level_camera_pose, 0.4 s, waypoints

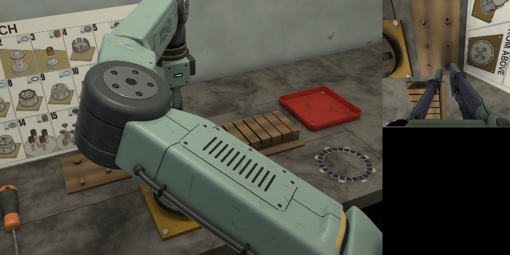R -49 468 722, 0 100 -1, -34 1 94, 16. Base. Camera 538, -1 57 82, 100 3 0
R488617431500600499466501594016 B500500500

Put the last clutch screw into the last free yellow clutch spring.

R487623432500600500465500594016
